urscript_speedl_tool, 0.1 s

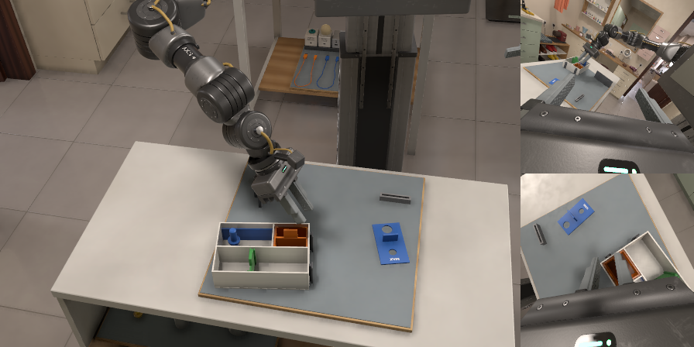R 25 944 869, 47 85 -24, -45 -1 -90, 27. L 473 773 1053, -99 7 -13, -15 -27 95, 110. Camera 1918, -4 69 72, 100 6 0

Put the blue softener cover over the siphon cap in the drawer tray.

speedl(in_tool([0.135, -0.063, 0.106, 0.38, -0.10, -0.51]), a=5) # right
rq_move(193) # right
speedl(in_tool([0.000, 0.000, 0.000, 0.00, 0.00, 0.00]), a=5) # left
rq_move(0) # left
